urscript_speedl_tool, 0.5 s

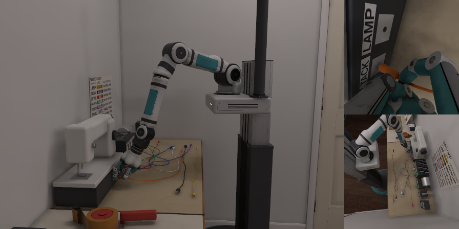R -243 527 1383, -47 88 -2, 65 33 -68, 22, tips 0 24 114, 9 -3 130, -16 -19 81, -4 7 129, -27 -8 147. Base. Camera 561, 0 15 99, 100 0 0

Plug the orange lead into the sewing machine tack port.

speedl(in_tool([-0.008, -0.010, 0.005, 0.10, -0.18, -0.15]), a=5)
rq_move(243)
set_thumb([0.000, 0.000, 0.000])
set_index([0.000, 0.000, 0.000])
set_middle([0.000, 0.000, 0.000])
set_ring([0.000, 0.000, 0.000])
set_little([0.000, 0.000, 0.000])
set_base([0.000, 0.000, 0.000])
